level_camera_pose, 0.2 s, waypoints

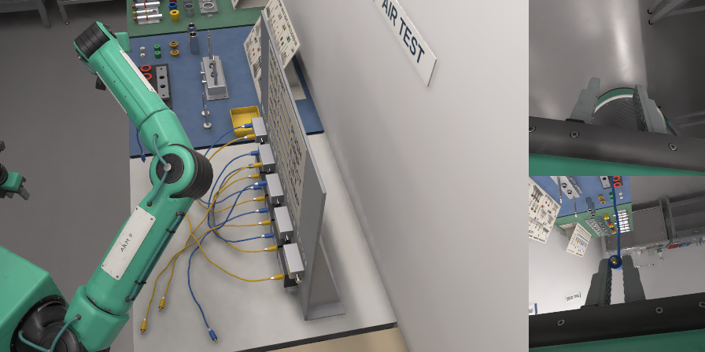R -390 764 1107, -12 58 81, -99 0 -15, 14. L -743 1193 956, 4 96 26, 99 -1 -15, 40. Base. Camera 1355, 0 76 65, 100 0 0
R403691527488558581401500485014 L314798489504596526599499485040 B500500500

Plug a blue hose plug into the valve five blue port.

R403691527488558581401500485000 L315798489504596526599500485040
